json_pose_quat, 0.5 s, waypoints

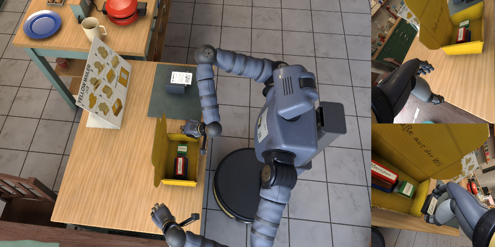R 422 -15 989, -5 -26 -96, 98 -18 0, 52, tips 14 12 124, 24 80 125, 6 79 125, -10 43 56, -22 41 51. L 484 394 1002, 0 0 -100, -67 74 0, 80, tips 15 1 125, 21 -94 125, 4 -94 126, -13 -95 122, -27 -96 107. Base. Camera 353 550 2304, 8 -42 -90, -99 -12 -3
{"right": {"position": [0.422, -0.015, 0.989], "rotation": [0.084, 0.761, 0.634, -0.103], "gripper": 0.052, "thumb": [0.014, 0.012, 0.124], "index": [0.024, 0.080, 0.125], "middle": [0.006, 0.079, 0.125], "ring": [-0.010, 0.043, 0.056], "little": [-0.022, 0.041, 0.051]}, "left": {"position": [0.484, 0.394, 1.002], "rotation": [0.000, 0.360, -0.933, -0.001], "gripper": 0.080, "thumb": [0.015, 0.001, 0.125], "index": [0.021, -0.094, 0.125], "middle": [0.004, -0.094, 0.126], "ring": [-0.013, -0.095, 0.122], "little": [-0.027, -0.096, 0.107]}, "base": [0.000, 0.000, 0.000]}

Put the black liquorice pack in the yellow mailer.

{"right": {"position": [0.469, 0.041, 0.942], "rotation": [0.093, 0.690, 0.713, -0.088], "gripper": 0.038, "thumb": [0.015, 0.036, 0.120], "index": [0.023, 0.067, 0.123], "middle": [0.006, 0.066, 0.123], "ring": [-0.011, 0.043, 0.056], "little": [-0.021, 0.041, 0.051]}, "left": {"position": [0.485, 0.395, 1.002], "rotation": [-0.002, 0.356, -0.934, 0.001], "index": [0.021, -0.093, 0.125], "ring": [-0.013, -0.094, 0.122]}}
